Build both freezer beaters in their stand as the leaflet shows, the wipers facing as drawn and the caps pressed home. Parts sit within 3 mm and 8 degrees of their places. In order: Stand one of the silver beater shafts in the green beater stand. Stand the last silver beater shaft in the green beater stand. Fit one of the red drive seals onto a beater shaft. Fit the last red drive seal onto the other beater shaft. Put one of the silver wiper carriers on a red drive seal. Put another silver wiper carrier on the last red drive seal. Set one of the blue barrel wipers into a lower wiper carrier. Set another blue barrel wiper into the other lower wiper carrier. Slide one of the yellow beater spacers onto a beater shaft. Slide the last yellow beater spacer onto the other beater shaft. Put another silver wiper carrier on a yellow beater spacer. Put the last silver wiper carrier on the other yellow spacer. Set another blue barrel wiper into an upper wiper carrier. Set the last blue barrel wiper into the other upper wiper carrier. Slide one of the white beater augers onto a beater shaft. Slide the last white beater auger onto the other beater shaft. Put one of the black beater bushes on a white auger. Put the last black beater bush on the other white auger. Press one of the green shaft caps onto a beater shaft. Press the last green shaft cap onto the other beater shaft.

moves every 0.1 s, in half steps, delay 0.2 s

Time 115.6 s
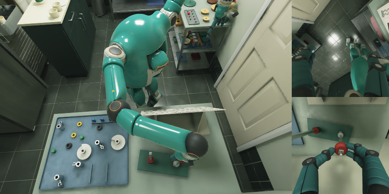C557 R532675279500600500599500512027t500478645i512522646m488522646e467631315 L594643455500600500434500424126t500575645i512426647m488426647e570587526

R500508500
R500510500
R498510499
R500510500
R500510500
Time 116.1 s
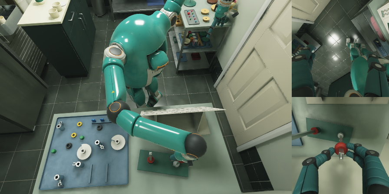C557 R532678279500600500599500512027t500478645i512522646m488522646e467633314 L594643455500600500434500424126t500575645i512426647m488426647e570587526

R500512500
R500512500
R500510500
R500510500
R500510500
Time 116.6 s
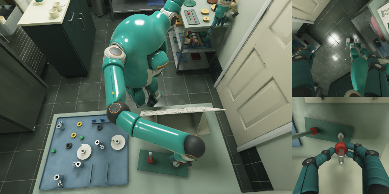C557 R532681279500600500599500512027t500478645i512522646m488522646e466634314 L594643455500600500434500424126t500575645i512426647m488426647e570587526

R500512500
R500512500
R500512500
R501510498
R500510500
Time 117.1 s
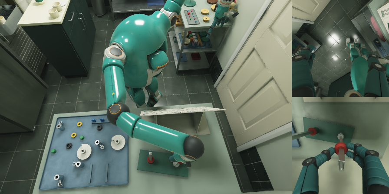C557 R532684279500600500599500512027t500478645i512522646m488522646e466636314 L594643455500600500434500424126t500575645i512426647m488426647e570587526

R499510502
R499510502
R500510500
R500512500
R502512501
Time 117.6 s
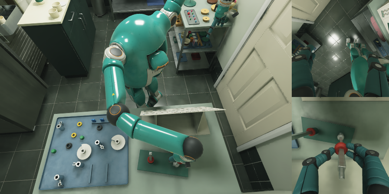C557 R532687279500600500599500512027t500478645i512522646m488522646e466637314 L594643455500600500434500424126t500575645i512426647m488426647e570587526

R502508501
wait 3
Rt500506498i500495499m500495499
Rt500501500i500499500m500499500
Rt500499500i500502500m500502500
Rt500498500i500503500m500503500
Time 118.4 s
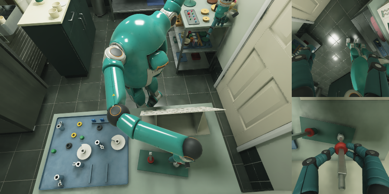C557 R532689280500600500599500512027t500477646i512522646m488522646e466638314 L594643455500600500434500424126t500575645i512426647m488426647e570587526

Rt500497500i500504500m500504500
Rt500491500i500507500m500508500
Rt500493500m500506500
Ri500504500
hold
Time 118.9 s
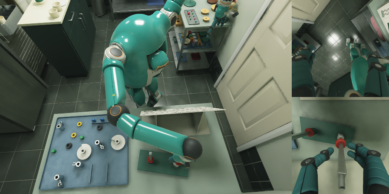C557 R532689280500600500599500512040t500471646i512528646m488528646e466638314 L594643455500600500434500424126t500575645i512426647m488426647e570587526

hold
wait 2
R499486506
R496468510
R498448515
R497434520e496464502
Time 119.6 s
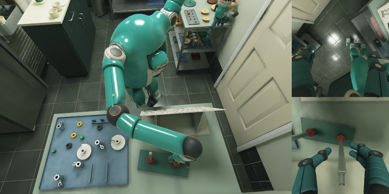C557 R532686281500600499599500513045t500468646i512531646m488531646e465636314 L594643455500600500434500424126t500575645i512426647m488426647e570587526

R498422522
R493420522
R476434523
R456450525502498501500t500501499
R434468527t500501500i500499500m500499500
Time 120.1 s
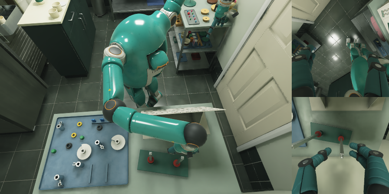C557 R529666287500600499599500512045t500468646i512531646m488531646e462627314 L594643455500600500434500424126t500575645i512426647m488426647e570587526

R419484527502496501500i500500501m500500501
R415490527t500504500i500497500m500497500
R418492526500496500500t500502500i500498500m500498500
R416492525502496501500t500504499i500496499m500496499e410480519
R414492524502496501500t500499500i500499500m500499500 Le500500500
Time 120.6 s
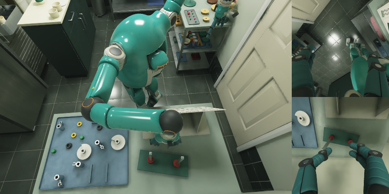C557 R508661294500600499599500516041t500471646i512529647m488529647e440624315 L594643455500600500434500424126t500575645i512426647m488426647e570587526

R413502511503496499500t500499500
R416520495502494501500
R419520482
R421526479502496501500
R418528480502494501500
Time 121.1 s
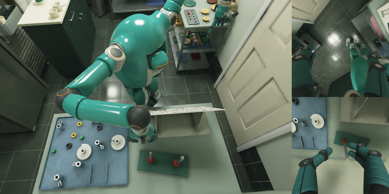C557 R485663295500600499598500520040t500471645i512528647m488528647e417619323 L594643455500600500435500424126t500575645i512426647m488426647e570587526

R417528479500494500500
R416528476500496500500
R416528476500496500500
R415528477500496500500
R414528479500496500500
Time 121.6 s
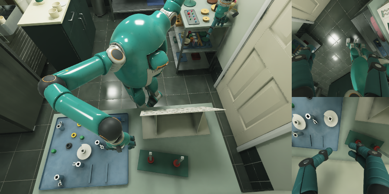C557 R462671289500600500597500524040t500471645i512528647m488528647e403613334 L594643455500600500434500424126t500575645i512426647m488426647e570587526

R416526480500496500500
R418526480500496500500
R418528480500496500500e482494524
R416528480499494502500
R418526480499494502500
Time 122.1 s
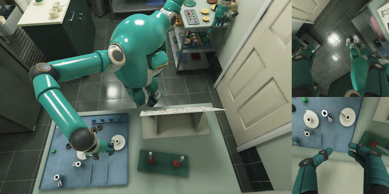C557 R439679283500600501596500528040t500471645i512528647m488528647e396608343 L594643455500600500434500424126t500575645i512426647m488426647e570587526

R417524479500496500500
R415528477500496500500
R415528477499496502500
R419530475499496502500
R420532469500496500500
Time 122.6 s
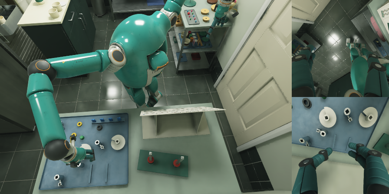C557 R416686277500600501595500533040t500471645i512528647m488528647e395607346 L594643455500600500434500424126t500575645i512426647m488426647e570588526

R420530469500496500500
R421530472499494502500
R419528471
R419526468500496500500
R419528468500496500500
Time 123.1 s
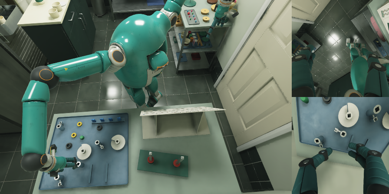C557 R393694269500600501593500537040t500471645i512528647m488528647e397613340 L594643455500600500434500424126t500575645i512426647m488426647e570588526

R422530470499496502500
R433532475499496502500
R450534478497496501500
R472536487
R489534498499500502500
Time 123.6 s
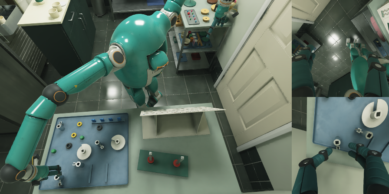C557 R375703262500600501592499540040t500471645i512528647m488528647e405628328 L594643455500600500434500424126t500575645i512426647m488426647e570588526

R497520501
hold
hold
R500506500
R502516501e493510503
R501524503 Le497496498
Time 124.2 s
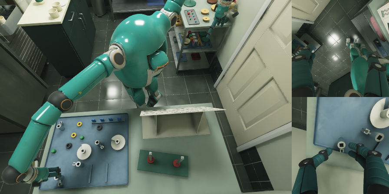C557 R373708262500600500592500540040t500471645i512528647m488528647e406632327 L594643455500600500434500424126t500575645i512426647m488426647e570588526

R498528503e494514501
R503540502 Le513514499
R499524497e493518503
R502532504 Le511512497
R497512498e493510503
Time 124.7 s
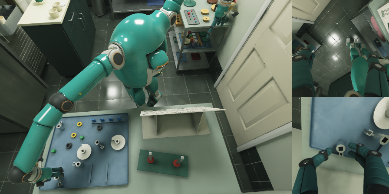C557 R373715262499600500592500540040t500471645i512528647m488528647e405637326 L594643455500600500434500425126t500575645i512426647m488426647e570586525

R501516503
hold
hold
hold
Rt500504500i500496500m500496500
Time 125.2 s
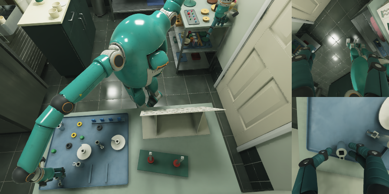C557 R373718262500600500592500540040t500471645i512528647m488528647e404638327 L594643455500600500434500424126t500575645i512426647m488426647e569587526

Rt500505500i500495500m500495500
Ri500495500m500495500
Rt500505500i500495500m500495500
Rt500505500i500495500m500495500
Rt500505500i500495500m500495500
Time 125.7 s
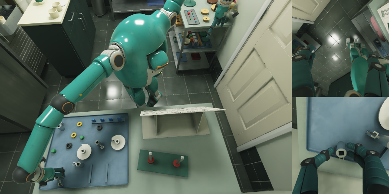C557 R373719262500600500592500540030t500476645i512523647m488523647e404638327 L594643455500600500434500424126t500575645i512426647m488426647e569587526

Rt500505500i500495500m500495500
Rt500505500i500495500m500499500
Rt500502500i500495500
Rt500499500i500495500
Ri500498500
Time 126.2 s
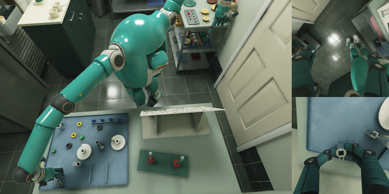C557 R373718262500600500592500540019t500482646i512516647m488520647e404638327 L594643455500600500434500424126t500575645i512426647m488426647e569587526

Rt500510497i500494498m500492498
Rt500517493i500489495m500487495
Rt500518493i500488495m500486495
Ri500488495m500485495
Rt500512495i500491496m500489496
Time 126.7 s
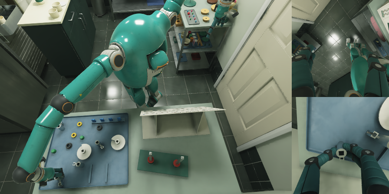C557 R373719262500600500592500540015t500484645i512513646m488519647e404638327 L594643455500600500434500424126t500575645i512426647m488426647e570587526

Rt500504499i500497499m500496499
Rt500499500i500501500m500501500
Rt500498500i500503500m500502500
Rt500497500i500504500m500503500
Rt500496500i500505500m500504500
Rt500494500i500510500m500505500
Ri500508500m500502500
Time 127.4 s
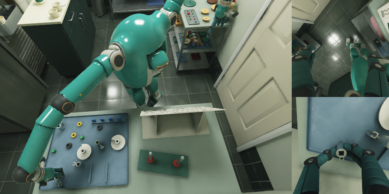C557 R373718262500600500592500540021t500480645i512516646m488522647e404638327 L594643455500600500434500424126t500575645i512426647m488426647e569587526

Ri500505500
Rm500499500
hold
hold
R500500496
hold
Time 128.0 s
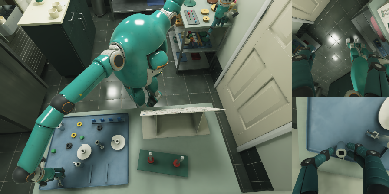C557 R373718262500600500592500540032t500475645i512524646m488524647e404638327 L594643455500600500434500424126t500575645i512426647m488426647e569587526

R501500494
hold
R501500498
hold
Rt500505500i500496500m500494500
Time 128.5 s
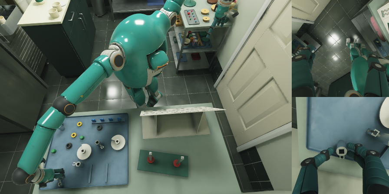C557 R374718261500600500592500540032t500475645i512524646m488524647e405641326 L594643455500600500434500424126t500575645i512426647m488426647e569587526

hold
Rt500505500i500496500m500494500
Rt500505500i500496500m500494499
Rt500505500i500496500m500494499
Rt500505500i500496500m500499500
Rt500504498i500497499m500496499
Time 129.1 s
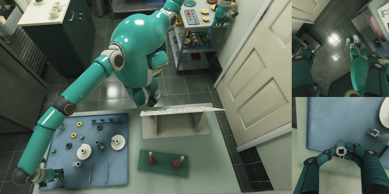C557 R374718261500600500592500540019t500482646i512519646m488517647e405641326 L594643455500600500434500424126t500575645i512426647m488426647e569587526

Rt500513494i500491497m500489496
Rt500520490i500484494m500482493
Rt500522489i500483493m500481492
Ri500482493
hold
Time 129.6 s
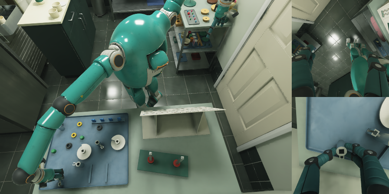C557 R374719261500600500592500540016t500484645i512518646m488516646e405641326 L594643455500600500434500424126t500575645i512426647m488426647e569587526

hold
R500484500t500521490
R502468501e487476509
R506450506500498500500 Le503504502
R511438512500496500500
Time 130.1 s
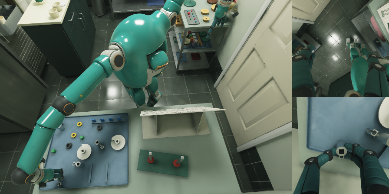C557 R374716261500600500592500540015t500484645i512518646m488516646e404638327 L594643455500600500435500424126t500575645i512426647m488426647e569586525

R527430517500492500500
R539422520498490499500
R543430525500486500500
R548438525501486498500
R557448522501484498500
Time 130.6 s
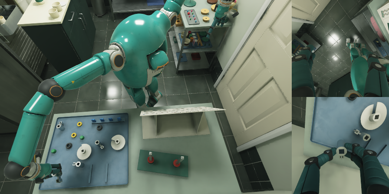C557 R382697266499600500588501548015t500484644i512518646m488516646e400616335 L594643455500600500434500424126t500575645i512426647m488426647e570587526

R568456519501482498500
R574460521501480498500
R576462522500480500500
R576462522500480500500
R573460522501480498500
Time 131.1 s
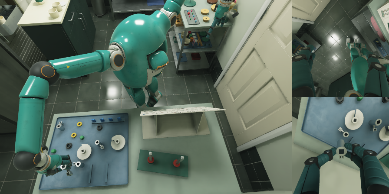C557 R400685272500600500578501562015t500484644i512518646m488515646e399603343 L594643455500600500434500424126t500575645i512426647m488426647e570587526

R573460522501480498500
R573460522501480498500e509480513
R573460522501480498500 Le500502500
R573462522500480500500
R573460522500480500500
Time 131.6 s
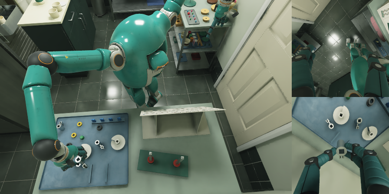C557 R421675278500600500565500576015t500484644i512518646m488515646e401597348 L594643455500600500435500424126t500575645i512426647m488426647e570588526

R573464522503480499500
R574462521501480498500
R574462521500480500500
R574462521500480500500
R574462521501480498500
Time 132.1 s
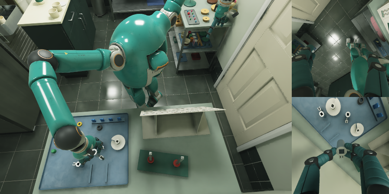C557 R441664284499600500549500587015t500484644i512518646m488515646e402597347 L594643455500600500434500424126t500575645i512426647m488426647e570587526

R576462522501480498500e512522470
R577464520501478498500
R571474514500482500500
R563484509500486500500e521614421
R564490507501488498500e543626416
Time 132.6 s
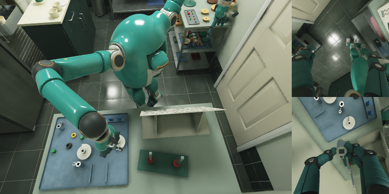C557 R461655289499600500532500595015t500484644i512518646m488515646e405607336 L594643455500600500434500424126t500575645i512426647m488426647e570587526

R576494503501486498500e567590431
R587498505500484500500e577542449 Le500498500
R590498507500484500500e573514463
R581482503497486498500e565490479
R575522497503486502500e569504477 Le505496492
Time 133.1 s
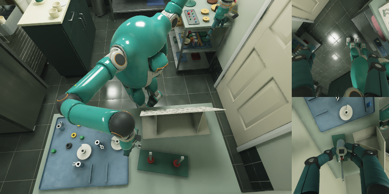C557 R482651290501600499519501598015t500484644i512518646m488515646e420626320 L594641454501600499434500425126t500575645i512426647m488426647e569588527

R563506490e549492486
R550512489500496500500e540494489
R530498490
R509496496
hold
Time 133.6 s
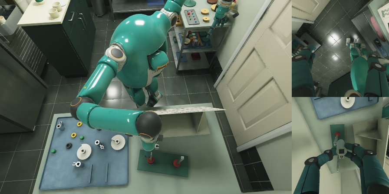C557 R498654289500600500512500599015t500484644i512518646m488515646e434626316 L594643455500600500434500424126t500575645i512426647m488426647e570587526

hold
R501498498
hold
hold
hold
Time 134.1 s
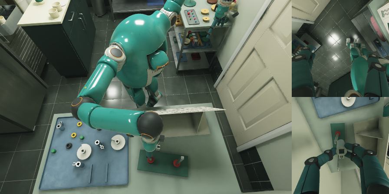C557 R498655288500600500512500599015t500484644i512518646m488515646e434626316 L594643455500600500434500424126t500575645i512426647m488426647e570587526

R501500498e499492502
R500500496
R501498491501498498500e499490502
R500500488501496498500
R501500487502496497500t500520491i500481492e502492501
R501500484502496497500
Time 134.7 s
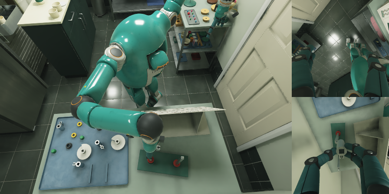C557 R498655287501600501511499599015t500484644i512518646m488515646e434624316 L594643455500600500434500424126t500575645i512426647m488426647e570587526

R501502484501496498500e504492500
R500506488503496499500
R500506493
R499510497
R500514500
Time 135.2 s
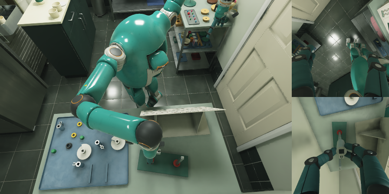C557 R498656283502600503507497600015t500484645i512518646m488515646e435623316 L594643455500600500435500424126t500575645i512426647m488426647e570587526

R500514500
R501510498
R501506498
R500502500
hold
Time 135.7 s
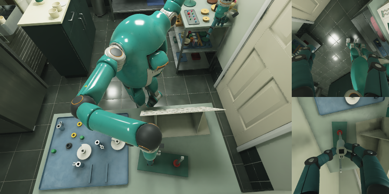C557 R498660283502600503507497600015t500484645i512518646m488515646e435624316 L594643455500600500434500424126t500575645i512426647m488426647e570587526

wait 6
R500500500
R500502500
R499504502
hold
R500502500
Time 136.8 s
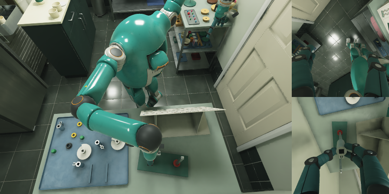C557 R498661283502600503507497600015t500484645i512518646m488515646e434624316 L594643455500600500434500424126t500575645i512426647m488426647e570587526

R500502500
R502504501
hold
R500502500
R500504500
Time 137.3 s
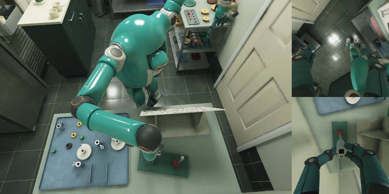C557 R498662283502600503507497600015t500484645i512518646m488515646e434625316 L594643455500600500434500424126t500575645i512426647m488426647e570587526

hold
R500504500
R500506500
R500510500
R498510499
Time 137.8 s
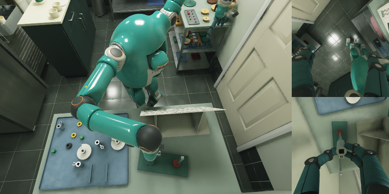C557 R498663283502600503507497600015t500484645i512518646m488515646e434625316 L594643455500600500434500424126t500575645i512426647m488426647e570587526

R498510499
R499508502
R501510503
R500510500
R500510500
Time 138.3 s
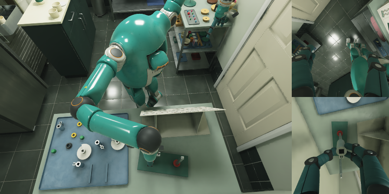C557 R498666283502600503507497600015t500484645i512518646m488515646e433626316 L594643455500600500434500424126t500575645i512426647m488426647e570587526

R500510500
R500510500
R500508500
R500508500
R500508500
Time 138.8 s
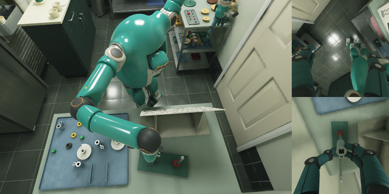C557 R498669283502600503507497600015t500484645i512518646m488515646e432627316 L594643455500600500434500424126t500575645i512426647m488426647e570587526

R500510500
R500510500
R499510502
R499508502e496496502
R500508500
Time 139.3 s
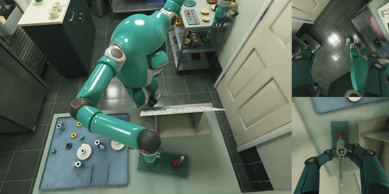C557 R498672283502600503507497600015t500484645i512518646m488515646e432628316 L594643455500600500434500424126t500575645i512426647m488426647e570587526

R503508499
R500514500
R500510500
R500508500
R500508500
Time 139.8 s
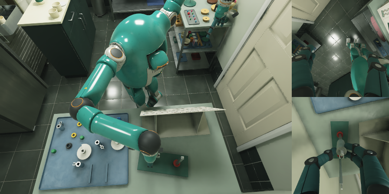C557 R498675283502600503507497600015t500484645i512518646m488515646e431628316 L594643455500600500434500424126t500575645i512426647m488426647e570587526

R500510500
R502510501
R502510501
R500510500
R500508500
